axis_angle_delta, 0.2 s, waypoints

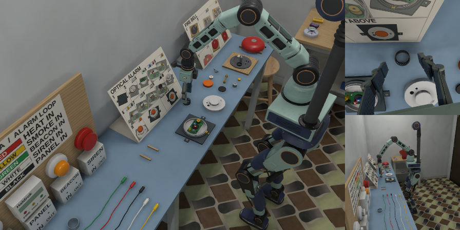R 533 175 859, 0 0 -100, 33 -94 0, 77. Base. Camera -217 1255 2046, 43 -55 -71, -79 -61 -1

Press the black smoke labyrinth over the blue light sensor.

position: 0.0 0.0 -0.9; rotation: -0.38 -0.85 -0.37 0.1; gripper: 5.8
